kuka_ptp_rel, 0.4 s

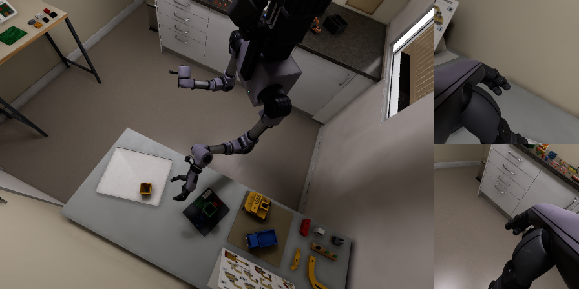R joints -3 2 114 -40 -115 104, 333 -392 91, 15 -8 -99, -45 -89 0, 96, tips 15 -12 123, 26 105 124, 5 106 125, -16 106 122, -40 102 103. L joints 8 2 104 -37 -62 108, 577 374 192, 82 -6 -57, -8 -100 -1, 79, tips 15 0 125, 25 -93 126, 5 -94 126, -11 -40 66, -27 -38 59. Torso joints 602. Base. Camera 599 622 1252, -27 -36 -90, -93 34 14

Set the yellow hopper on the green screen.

R: PTP_REL {A1 0.04, A2 -0.05, A3 -0.03, A4 -0.04, A5 0.01, A6 -0.01}
L: PTP_REL {A1 5.50, A2 -2.97, A3 -15.22, A4 1.65, A5 13.35, A6 -2.64}
L: GRIP(79.0)
